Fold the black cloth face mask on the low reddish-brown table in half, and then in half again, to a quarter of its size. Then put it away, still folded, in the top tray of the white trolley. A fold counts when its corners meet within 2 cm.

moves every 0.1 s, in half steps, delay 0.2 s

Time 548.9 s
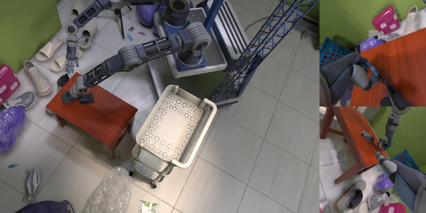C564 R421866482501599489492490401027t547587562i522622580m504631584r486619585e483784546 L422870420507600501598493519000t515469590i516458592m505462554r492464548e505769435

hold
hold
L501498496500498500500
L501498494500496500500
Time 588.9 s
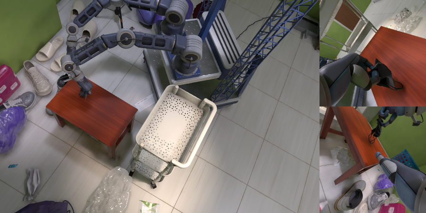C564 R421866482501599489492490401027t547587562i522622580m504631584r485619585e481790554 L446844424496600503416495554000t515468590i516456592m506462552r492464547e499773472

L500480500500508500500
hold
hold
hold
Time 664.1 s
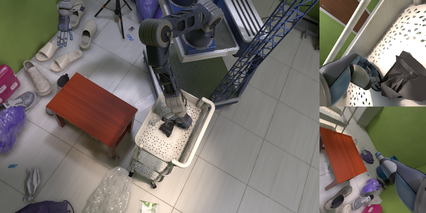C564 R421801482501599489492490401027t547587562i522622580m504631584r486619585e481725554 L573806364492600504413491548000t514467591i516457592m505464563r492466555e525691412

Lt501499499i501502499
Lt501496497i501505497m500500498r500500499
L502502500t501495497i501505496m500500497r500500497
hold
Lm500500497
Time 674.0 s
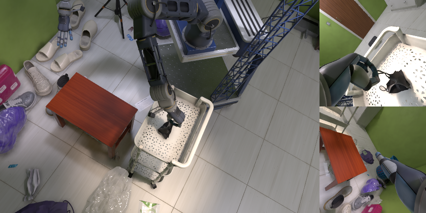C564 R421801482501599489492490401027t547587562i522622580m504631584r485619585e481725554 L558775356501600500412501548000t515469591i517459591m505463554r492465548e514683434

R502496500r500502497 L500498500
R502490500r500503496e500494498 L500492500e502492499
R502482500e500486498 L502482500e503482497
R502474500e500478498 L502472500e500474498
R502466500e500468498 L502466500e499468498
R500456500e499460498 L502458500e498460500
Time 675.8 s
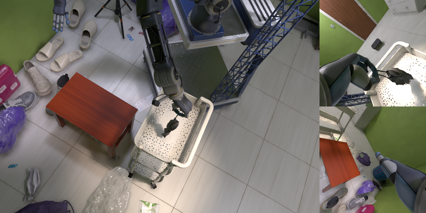C564 R421769482501599489492490401027t547587562i522622580m504631584r486619586e481692555 L557743355501600500412501548000t515469591i517459591m505463554r492465548e514650434

R502462500e499464498 L502462500e498464500
R502458500e500460498 L502458500e498460500
R501456502e500460498 L502456500e498458500
R502452500e500458498 L502454500e500456500
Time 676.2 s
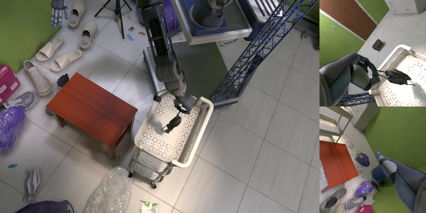C564 R421761482501599489492490401027t547587562i522622580m504631584r486619586e481683555 L558735355501600500412501548000t515469591i517459591m505463554r492465548e514642434

R502454500e500458498 L502456500e500458500
R502454500e500458498 L502456500e500460500
R502458500e500462498 L502458500e498462500
R502460500e499462498 L502460500e498462500
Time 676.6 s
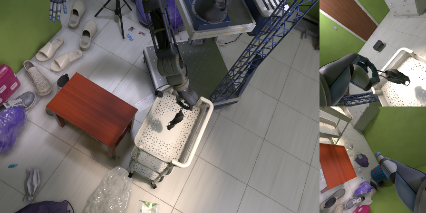C564 R421751482501599489492490401027t547587562i522622580m504631584r486619585e481673555 L558725355501600500412501548000t515469591i517459591m505463554r492465548e514632434

R502464500e499466496 L502464500e499464498
R502470500e499472496 L501472502e499470498
R502480500e499484498 L500482502e499482498
Re500494498 L502492500e498494500
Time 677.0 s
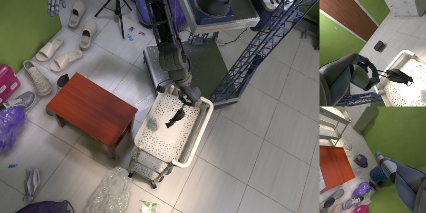C564 R421743482501599489492490401027t547587562i522622580m504631584r486619585e481666554 L558717355500600500412501548000t515469591i517459591m505463554r492465548e514624434

hold
L502496500
hold
hold
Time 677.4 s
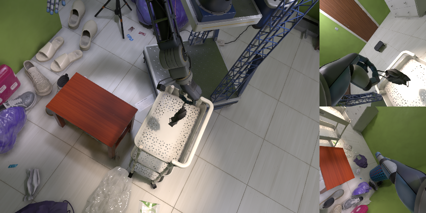C564 R421741482501599489492490401027t547587562i522622580m504631584r486619585e481665554 L557716355501600500412501548000t515469591i517459591m505463554r492465548e514623434

hold
hold
Rr500499500
Rr499502497
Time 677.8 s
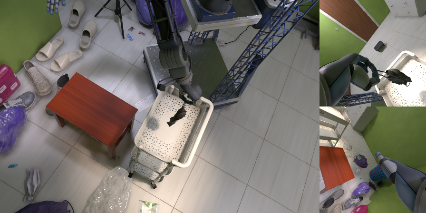C564 R421741482501599489492490401027t547587562i522622580m504631584r486619585e481665554 L557715355501600500412501548000t515469591i517459591m505463554r492465548e514623434

hold
hold
Rr500503496
Rr500503496
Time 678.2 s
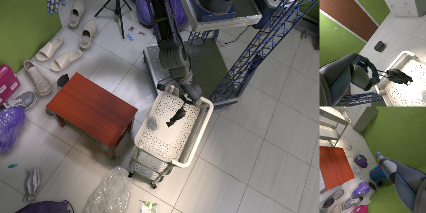C564 R421741482501599489492490401027t547587562i522622580m504631584r485619586e481665554 L557715355501600500412501548000t515469591i517459591m505463554r492465548e514623434

hold
hold
hold
L488494507500510500500
L472490514500520500500
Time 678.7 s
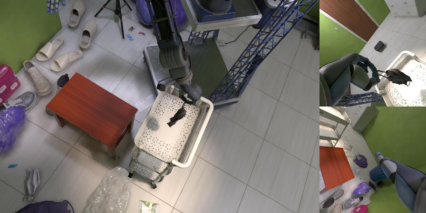C564 R421741482501599489492490401027t547587562i522622580m504631584r485619585e481665554 L557715355501600500412501548000t515469591i517459591m505463554r492465548e514623434

L456486518500528502500
L449482523500534502500
L447482524500536500500
L445482524500536500500
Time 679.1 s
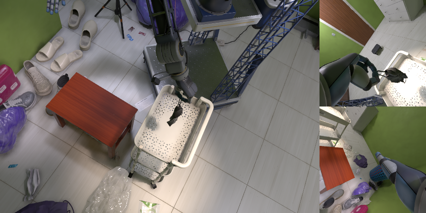C564 R421741482501599489492490401027t547587562i522622580m504631584r485619585e481665554 L550713358500600500422500562000t515469591i517459591m505463554r492465548e514617441

Rr500499500 L444482526500536500500
Rr500502497 L444482526500536500500
Rr500503496 L445482524500536500500
L445482524500536500500
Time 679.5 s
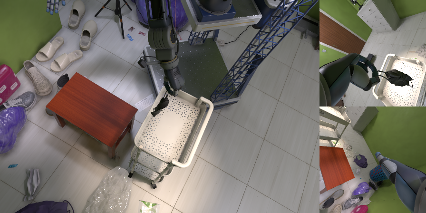C564 R421741482501599489492490401027t547587562i522622580m504631584r485618587e481665554 L537710364500600500442500581000t515469591i517459591m505463554r492465548e516610449

L445484524501536502500
L445484524501536502500
L445484524500536500500
L444484526500536500500
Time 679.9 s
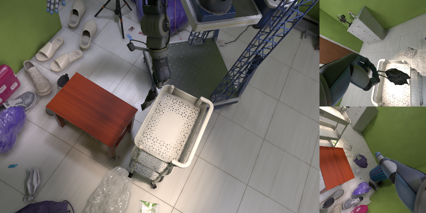C564 R421741482501599489492490401027t547587562i522622580m504631584r486619585e481665554 L525706369500600500466500594000t515469591i517459591m505463554r492465548e519603454

L444486526500536502500
L446486526500536502500
L442486529500536500500
L437486532500536500500
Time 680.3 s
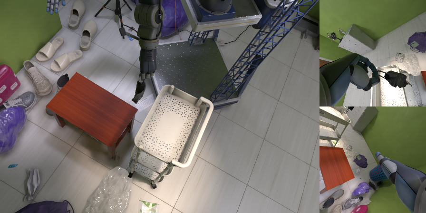C564 R421741482501599489492490401027t547587562i522622580m504631584r486619585e481665554 L512703375500600500494500600000t515469591i517459591m505463554r492465548e523598457

L430488535500534500500
Rr500499500 L428488536500534502500
Rr500502497 L425490538500536502500
L425490539502534500500
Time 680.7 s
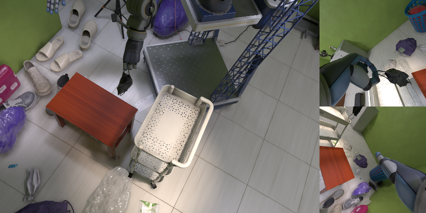C564 R421741482501599489492490401027t547587562i522622580m504631584r486619585e481665554 L497701382500600500520500598000t515469591i517459591m505463554r492465548e526595459

L426492542502534500500
L427492540500536500500
L425492539500534502500
L425494539500534502500
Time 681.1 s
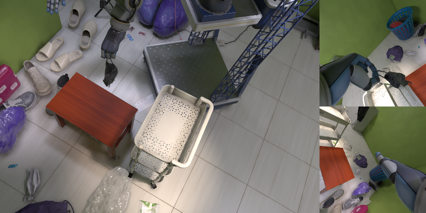C564 R421741482501599489492490401027t547587562i522622580m504631584r486619586e481665554 L480699391500600500546500589000t515469591i517459591m505463554r492465548e527594459

L427494540500534500500
L427494540500534500500
L425492539500536502500
L427494540501536502500
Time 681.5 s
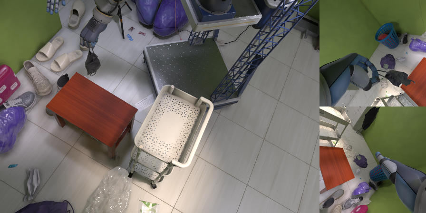C564 R421741482501599489492490401027t547587562i522622580m504631584r486619586e481665554 L463698399500600500567500574000t515469591i517459591m505463554r492465548e527596455

L427494540502534500500
L424492541500534500500
L424492541500534502500
L429492538500534502500
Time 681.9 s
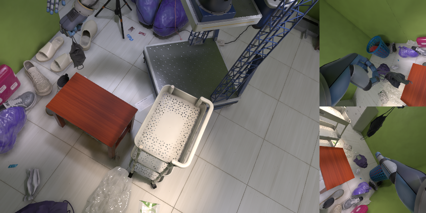C564 R421741482501599489492490401027t547587562i522622580m504631584r486619585e481665554 L446697408500600500585500553000t515469591i517459591m505463554r492465548e525599448

L443494530500528500500
L460496521502520500500
L481496512
hold
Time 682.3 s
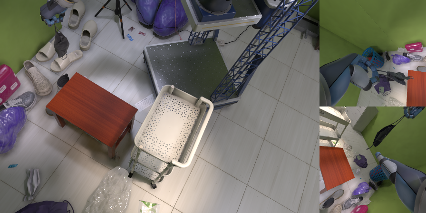C564 R421741482501599489492490401027t547587562i522622580m504631584r486619585e481665554 L431696416500600500594500533000t515469591i517459591m505463554r492465548e522606441

hold
hold
L502498500
hold
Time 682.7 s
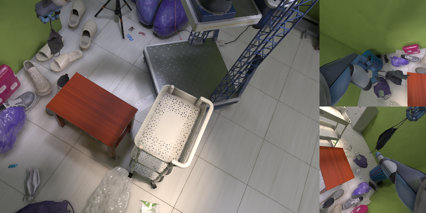C564 R421741482501599489492490401027t547587562i522622580m504631584r486619585e481665554 L430696417500600501595500531000t515469591i517459591m505463554r492465548e522606440

hold
Rr500499500
Rr500502497 L502500500
R502502500 L502504500
